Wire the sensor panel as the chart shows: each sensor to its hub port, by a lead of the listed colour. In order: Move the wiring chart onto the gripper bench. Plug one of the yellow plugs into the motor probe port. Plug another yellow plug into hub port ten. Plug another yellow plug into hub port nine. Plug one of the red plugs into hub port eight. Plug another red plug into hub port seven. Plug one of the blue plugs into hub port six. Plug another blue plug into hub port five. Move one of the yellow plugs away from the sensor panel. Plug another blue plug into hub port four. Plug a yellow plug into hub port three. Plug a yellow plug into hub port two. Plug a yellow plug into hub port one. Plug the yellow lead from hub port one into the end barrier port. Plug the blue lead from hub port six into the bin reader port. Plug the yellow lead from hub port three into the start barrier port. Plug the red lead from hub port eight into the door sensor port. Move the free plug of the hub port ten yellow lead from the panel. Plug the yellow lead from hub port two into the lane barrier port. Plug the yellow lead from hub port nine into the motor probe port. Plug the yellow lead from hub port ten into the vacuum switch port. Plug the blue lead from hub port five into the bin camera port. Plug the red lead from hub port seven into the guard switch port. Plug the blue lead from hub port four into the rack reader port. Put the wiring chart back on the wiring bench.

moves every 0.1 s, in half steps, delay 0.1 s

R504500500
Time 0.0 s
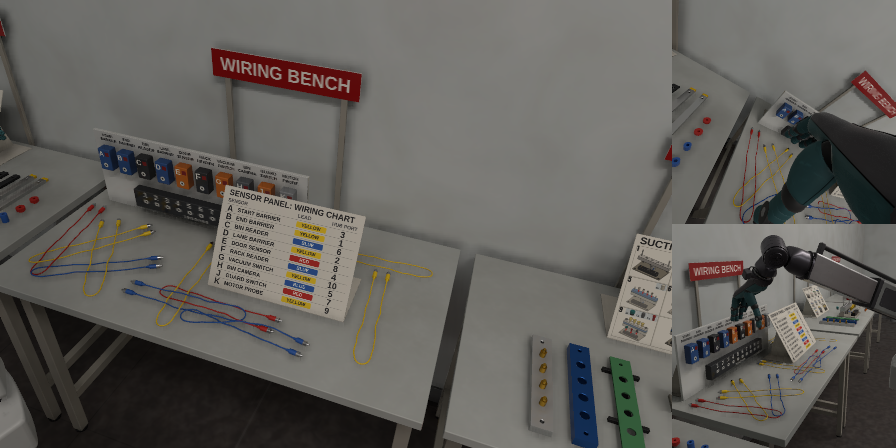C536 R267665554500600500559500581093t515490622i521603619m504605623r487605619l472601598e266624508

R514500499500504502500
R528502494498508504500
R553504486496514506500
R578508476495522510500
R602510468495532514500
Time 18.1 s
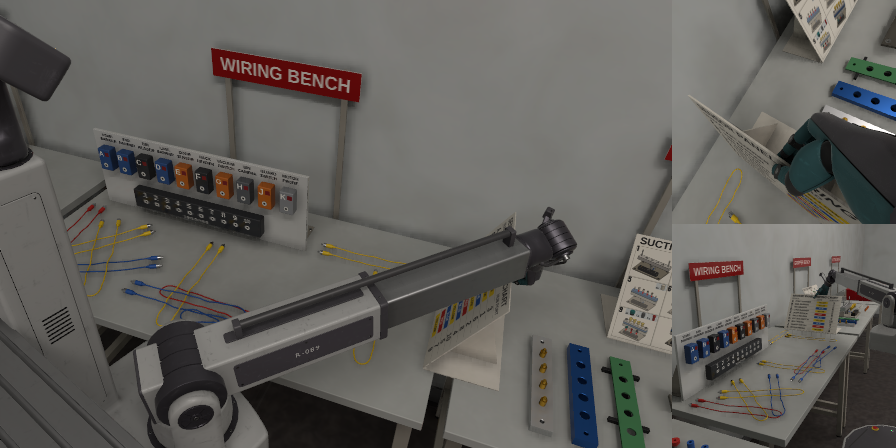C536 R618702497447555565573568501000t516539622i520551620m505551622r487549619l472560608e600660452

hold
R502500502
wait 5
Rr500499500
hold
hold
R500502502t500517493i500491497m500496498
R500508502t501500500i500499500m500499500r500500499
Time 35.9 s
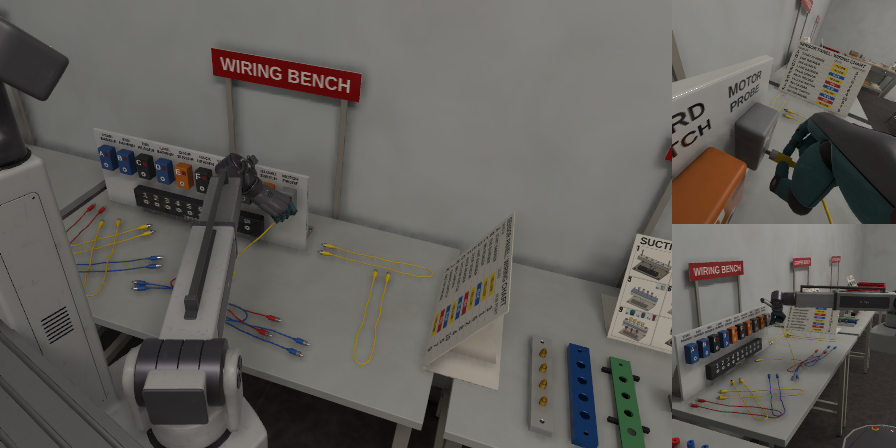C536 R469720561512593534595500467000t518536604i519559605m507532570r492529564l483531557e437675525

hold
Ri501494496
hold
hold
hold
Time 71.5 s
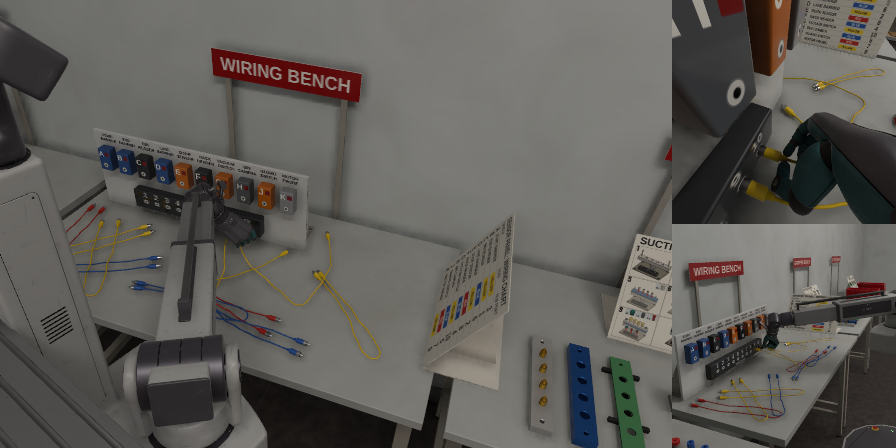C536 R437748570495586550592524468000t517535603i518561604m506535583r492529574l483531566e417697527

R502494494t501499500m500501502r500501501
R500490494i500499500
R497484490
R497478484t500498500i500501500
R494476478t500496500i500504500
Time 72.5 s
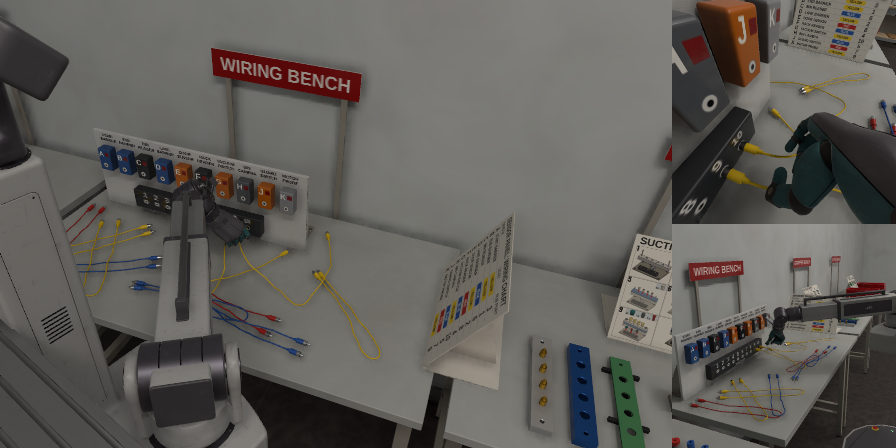C536 R431739560495587550593523470010t518528604i518568605m506537587r492531578l482532570e412689516

R395516512492488481500
R395522522492492481500
R407526521495496484500
R427526516497498488500
R451522512497500492500
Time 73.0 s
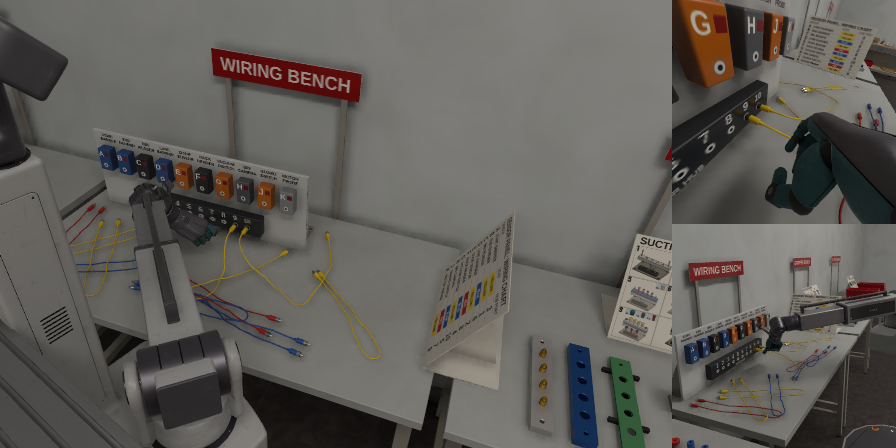C536 R405743562507589544597505476010t518527604i518568605m506537587r492531578l482532570e385696520

R469516508498500496500
R486510505498500498500
hold
hold
hold
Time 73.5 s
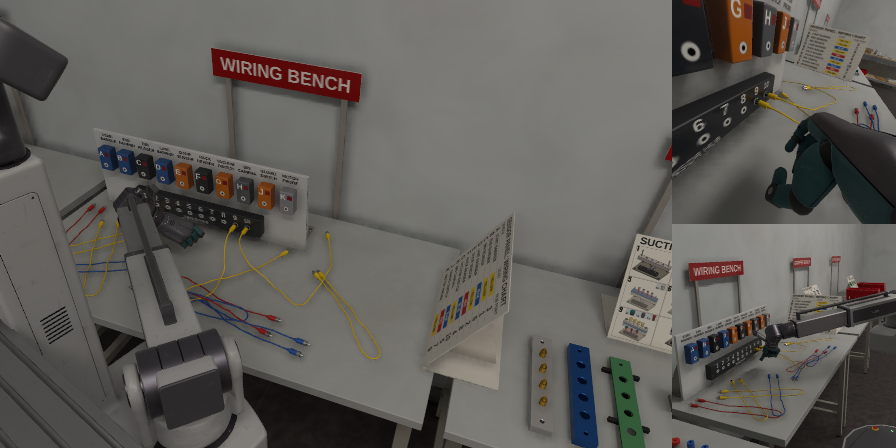C536 R397747564511590543597499476010t518527604i518568605m506537587r492531578l482532570e375700523

hold
hold
R502498502
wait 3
B500501500
B499505500
B497510500
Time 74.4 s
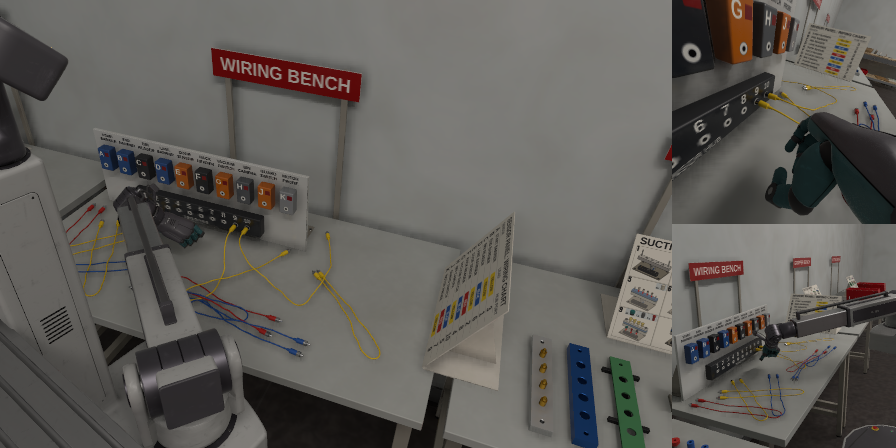C536 R397747564511590543597500476010t518527604i518568605m506537587r492531578l482532570e375700523

B496516500
B495522500
B493527500
B492531500
B491535500
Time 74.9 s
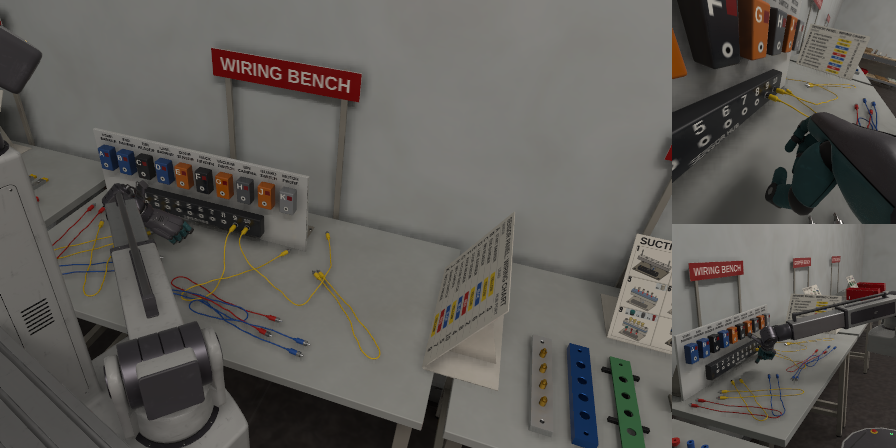C536 R386747568511590543597500476010t518527604i518568605m506537587r492531578l482532570e366700527

B490540500
B489544500
B488546501
B487549501
R504498500 B487551500
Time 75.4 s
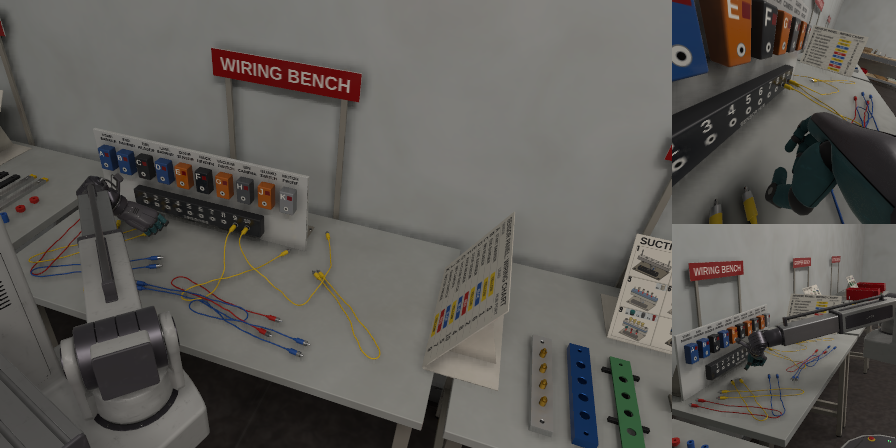C536 R364747577511590543597500476010t518527604i518568605m506537587r492531578l482532570e345700535

B487552500
B487553500
B486553500
B486553500
B487552500
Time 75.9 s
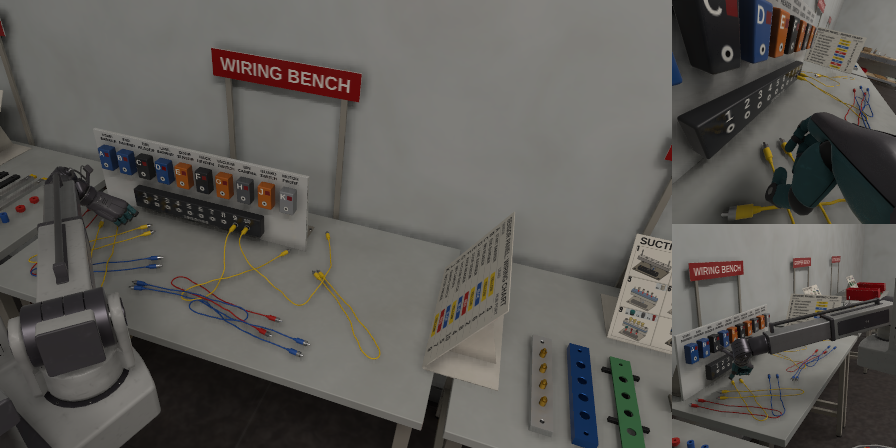C536 R337747588511590543597500476010t518527604i518568605m506537587r492531578l482532570e318700546

B488550500
B488548500
B489544500
B490541500
B490537501
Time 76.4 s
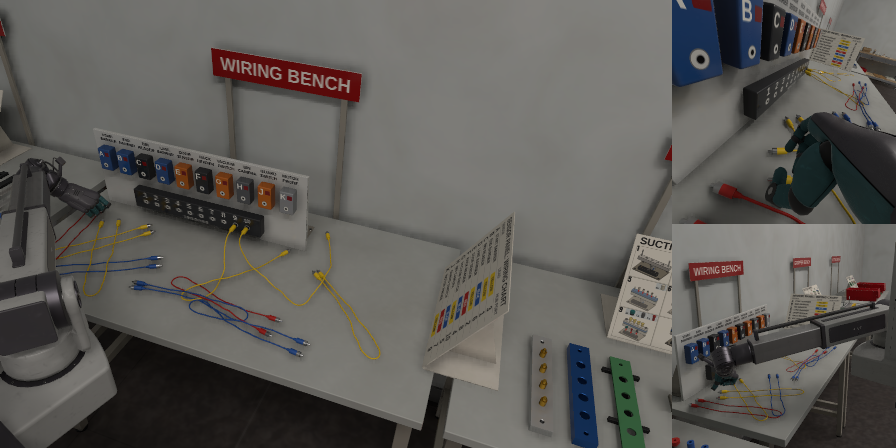C536 R313747597511590543597500476010t518527604i518568605m506537587r492531578l482532570e294700556

B491533501
B493529500
B494524500
B495518500
B497512500
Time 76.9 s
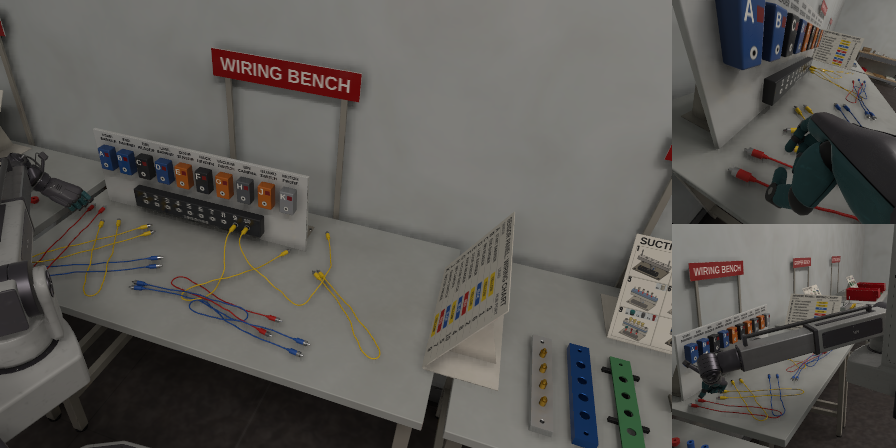C536 R298747604511590543597500476010t518527604i518568605m506537587r492531578l482532570e277700563

B498507500
hold
hold
hold
hold
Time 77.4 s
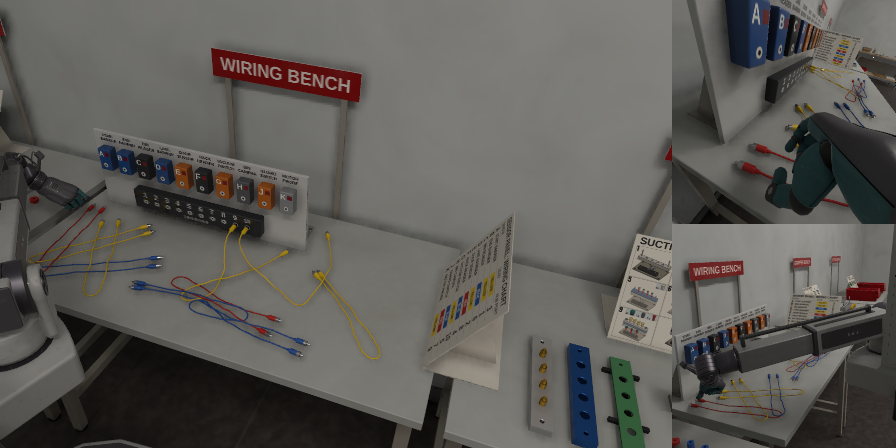C536 R295747604511590543597500476010t518527604i518568605m506537587r492531578l482532570e274700564

R503508510
R506516522
R511530535
R514540545
R512544545
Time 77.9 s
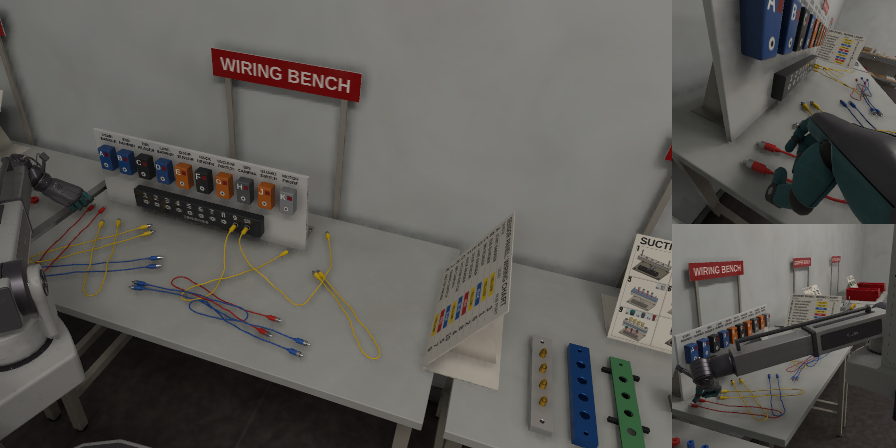C536 R296751610511590543597500476010t518527604i518568605m506537587r492531578l482532570e274703568

R507542538500498500500
R506534524
R505528510
R504522502
R502516502
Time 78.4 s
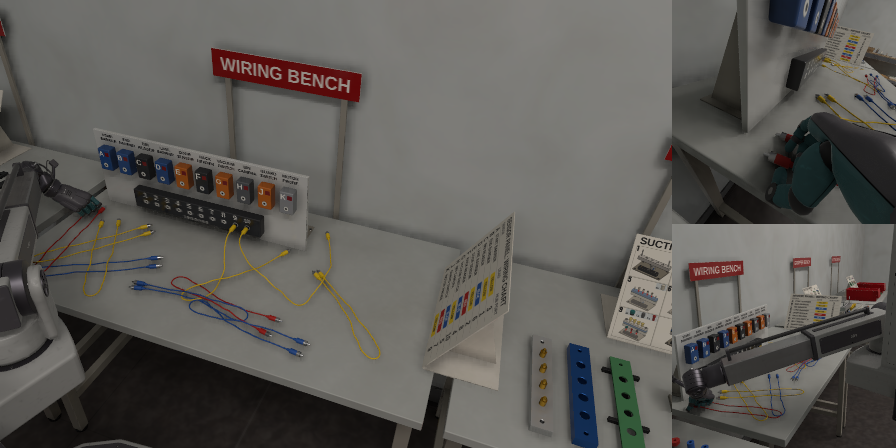C536 R298761617511590543597499477010t518527604i518568605m506537587r492531578l482532570e275712576

hold
Ri499500501
Rt500501500
R502504500t500505500i500496500
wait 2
Ri500496500
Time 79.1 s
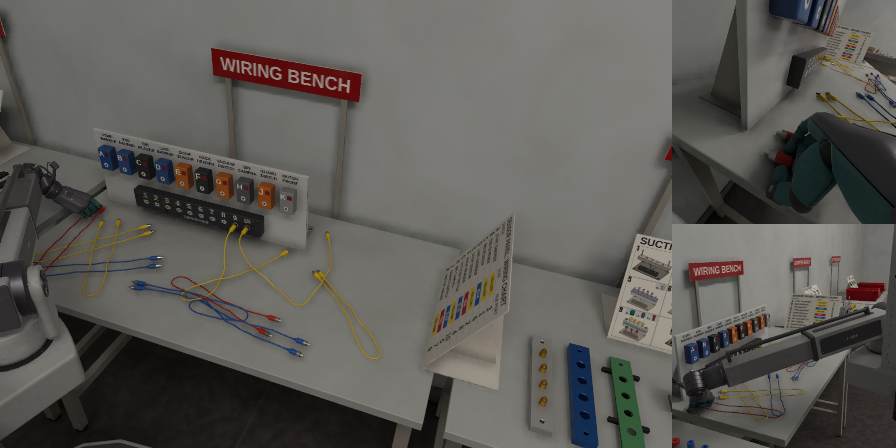C536 R298762617511590543597499477005t518531604i518565604m506537587r492531578l482532570e275714576

Ri500496500
Rt499502500
R502500502t499503501i500496500
R504498502t499503501i500496500
R504492500t499499500i500499500
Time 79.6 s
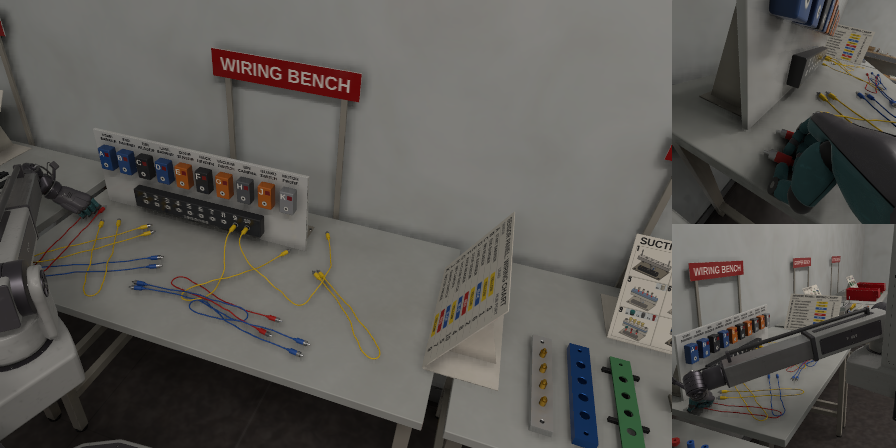C536 R297762617510590543597499477000t518534603i519560604m506537587r492531578l482532570e275714576

R504486500t500502498i500498498m500499498r500499497l500500499
R502476500t501503498i501497498m500498496r500499496l501499496
R502468502t501502499i500499499m500498496r500499496
R500456502t500502499i500498499m500498496r500499496l501499496
R500450502m500498496r500499496l501500497
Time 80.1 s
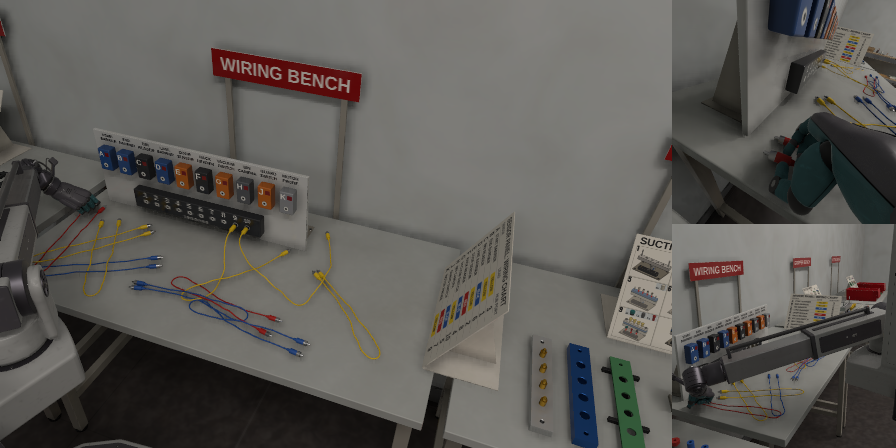C536 R298758617510590543597500477000t518535603i519559604m506535584r492531575l483531567e275710576

R502448498m500499496r500499496
R506454496t500501500
R506472498
hold
R502500502
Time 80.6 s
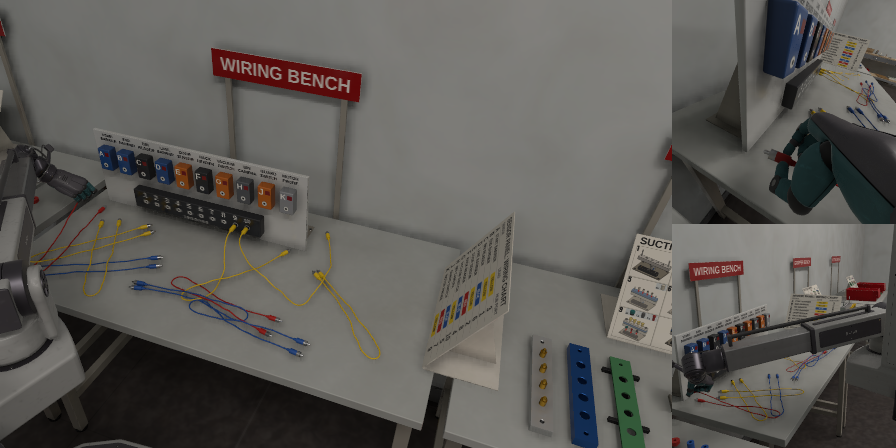C536 R298746616510590543597500477000t518535604i519560604m507534579r492530572l483531563e275700575

hold
hold
R518496497
R537494491t500503498i501496498m500500498r500500497l500500499
R563490485500500502500i501495498m500499496r500499496l501500497
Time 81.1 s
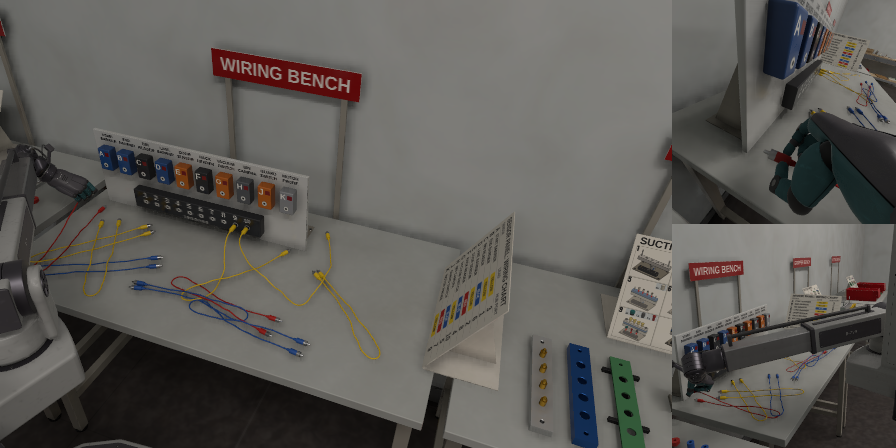C536 R299746616511590543597499477000t518535604i519560604m507534579r492530572l483531563e276700575

R583488481500498502500t500504498m500499496r500499496l501500497
R602488474i501495498m500499496r500499496l501500497
R616490465m500499496r500500496l500500497
R625492460
R629496458500500500500t501505497m500500497r500500497
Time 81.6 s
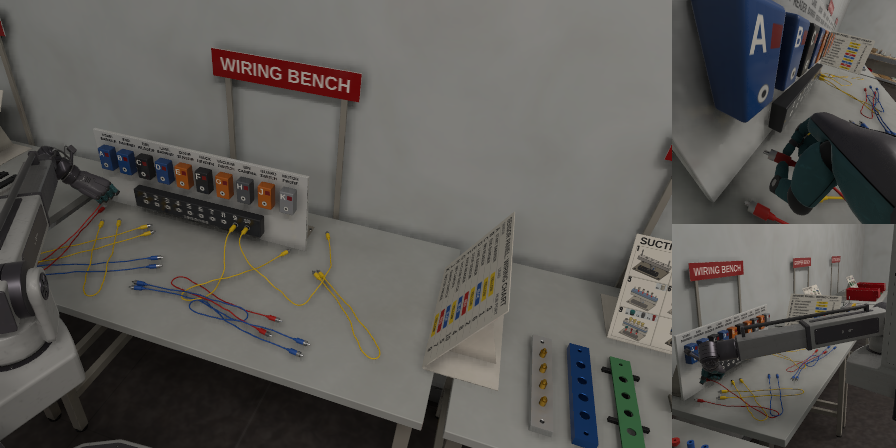C536 R322743610509590543598501478000t518535604i519559604m507533574r492529567l483531559e297697568

R631500456502500500500r499500497
R633502454502500500500t501506497i501494497m500500498
R635500455t500507496i501493496l501500500
R635496455t500508496i501492496
R628498448502502498500t500509495i501491495
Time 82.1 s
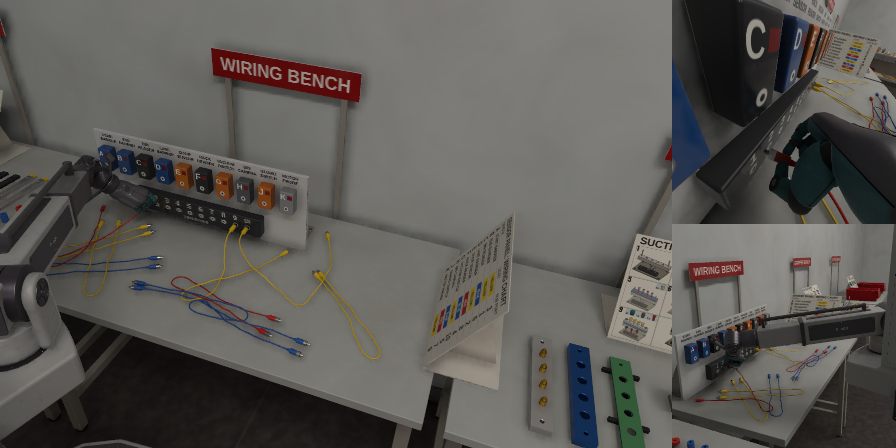C536 R357743599508590544598501479000t518536604i519559604m507532570r492529564l483531557e328696555

R622502438502504498500t501510494i502490494
R619504431500506498500
R619506427500506498500
R616510423500506498500
R610512421500508498500
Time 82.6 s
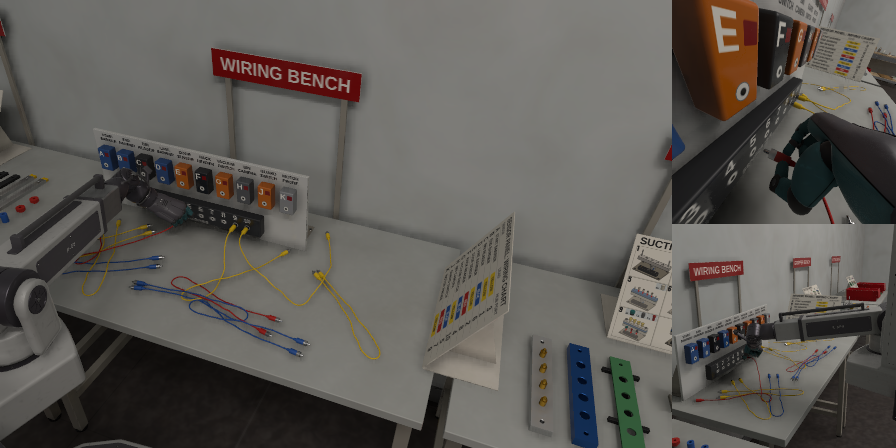C536 R390744582510589544597501476000t518536604i519559604m507532570r492529564l483531557e354697539

R597514430500508498500
R582514445500506498500
R559512479500506498500
R537510511
R520508525t500509495i501492496
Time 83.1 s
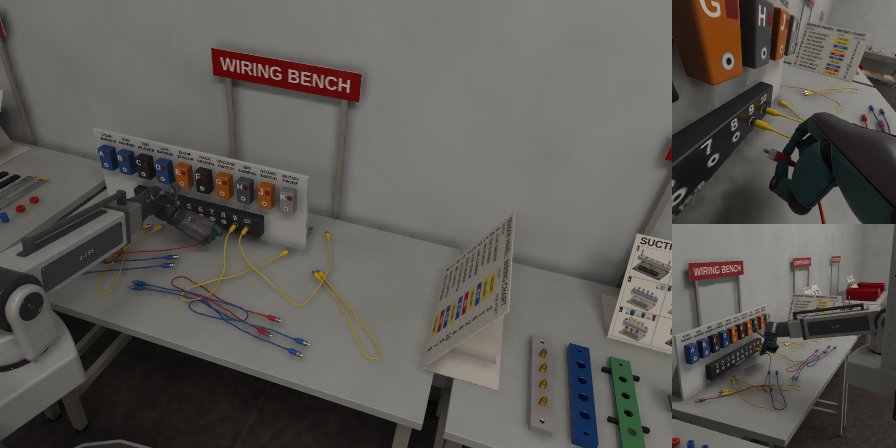C536 R413747567513589544596500471000t519536604i519559604m507532570r492529564l483531557e372699526

R512506523t500505497i500495498l501500500
R505502514t500504497i500496498
hold
R502500500i501495497
hold
